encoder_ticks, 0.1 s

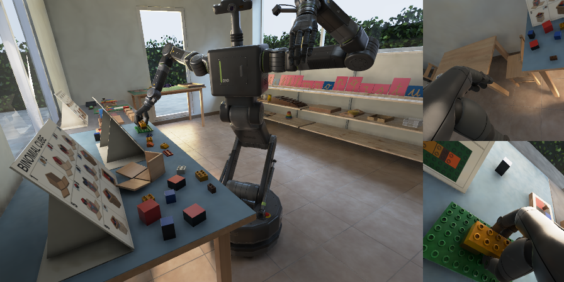R joints 57 122 -111 112 -10 -13 121, 155 -628 773, 3 1 -100, 79 -62 2, 13, tips 15 32 122, 24 61 123, 5 58 122, -10 43 56, -22 42 51. L joints 87 76 -38 123 86 -102 42, 376 339 1129, 0 0 -100, -100 0 0, 96, tips 15 12 123, 21 -106 124, 4 -106 125, -13 -107 122, -28 -104 102. Torso joints 252. Base. Camera 1168 445 1146, -82 -46 -34, -46 88 -6
2696,3435,781,3317,1935,1897,3422,13,15,32,122,24,61,123,5,58,122,-10,43,56,-22,42,51,3038,2918,1612,3450,3029,889,2524,96,15,12,123,21,-106,124,4,-106,125,-13,-107,122,-28,-104,102,252,0,0,2048

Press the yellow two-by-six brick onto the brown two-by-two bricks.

2698,3435,780,3317,1934,1898,3422,0,19,63,108,21,45,119,5,47,117,-11,43,56,-21,42,51,3037,2919,1612,3450,3030,890,2524,96,15,12,123,21,-106,124,4,-106,125,-13,-107,122,-28,-104,102,252,0,0,2048
